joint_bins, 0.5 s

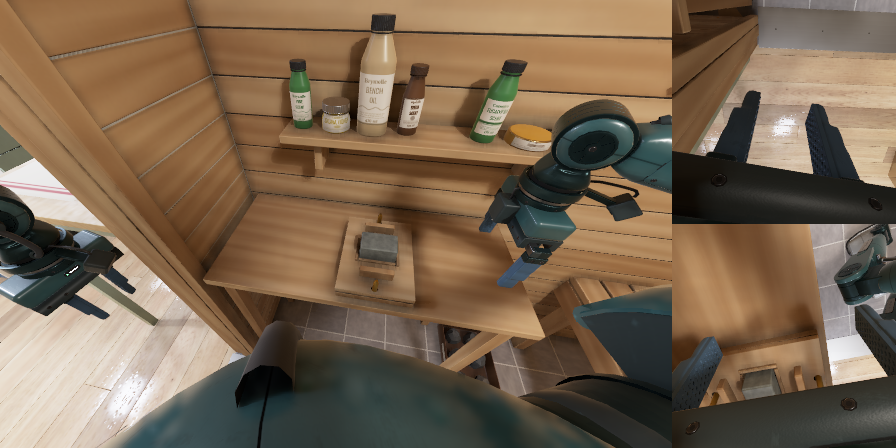R joints 63 91 -54 135 96 -96 -23, 293 -344 190, 0 0 -100, -93 38 0, 110. L joints 105 75 -112 120 -90 82 -78, 373 327 130, 0 0 -100, -84 54 0, 39. Torso joints 306. Base. Head -12 46. Camera 108 -17 515, 68 -15 -72, -21 -98 0

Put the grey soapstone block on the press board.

done
